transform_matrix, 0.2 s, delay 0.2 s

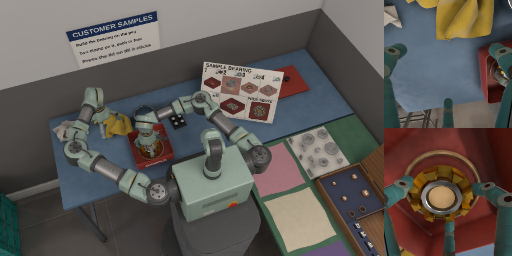R 421 171 39, 0 0 -100, -50 87 0, 90, tips 0 -63 146, 38 25 147, -42 28 146. L 557 351 149, 0 0 -100, 26 -97 1, 134, tips 0 75 146, 65 -37 147, -65 -37 147. Base. Camera -448 269 1560, 50 -19 -84, -35 -94 1
right matrix: -0.867 -0.498 -0.001 0.421 -0.498 0.867 -0.002 0.171 0.002 -0.002 -1.000 0.039; gripper: 0.090; thumb: 0.000 -0.063 0.146; index: 0.038 0.025 0.147; middle: -0.042 0.028 0.146
left matrix: 0.966 0.260 0.003 0.557 0.260 -0.966 -0.005 0.351 0.002 0.006 -1.000 0.149; gripper: 0.134; thumb: 0.000 0.075 0.146; index: 0.065 -0.037 0.147; middle: -0.065 -0.037 0.147
base: 0.000 0.000 0.000

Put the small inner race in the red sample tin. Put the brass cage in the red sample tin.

right matrix: -0.867 -0.498 0.000 0.421 -0.498 0.867 -0.003 0.171 0.002 -0.002 -1.000 0.030; gripper: 0.076; thumb: 0.001 -0.040 0.146; index: 0.013 0.009 0.139; middle: -0.019 0.010 0.140
left thumb: 0.000 0.075 0.147; index: 0.065 -0.038 0.147
